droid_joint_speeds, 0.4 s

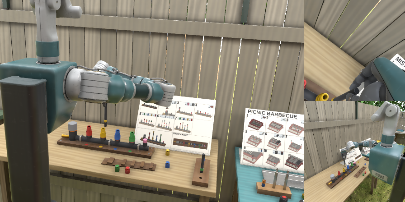R joints 74 36 -76 118 44 -92 76, 519 -29 249, 0 0 -100, 100 1 0, 0, tips 16 37 123, 16 57 124, 7 45 63, -10 43 56, -22 42 51. Torso joints 819. Base. Camera -869 -568 745, 93 20 -30, 22 -97 5

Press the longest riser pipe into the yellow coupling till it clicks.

[-0.01, -0.11, -0.02, -0.09, -0.05, 0.00, 0.02, 1.00, 0.000, 0.000, 0.000, 0.000, 0.000, 0.000, 0.000, 0.000, 0.000, 0.000, 0.000, 0.000, 0.000, 0.000, 0.000, 0.000, 0.000, 0.000, 0.000]
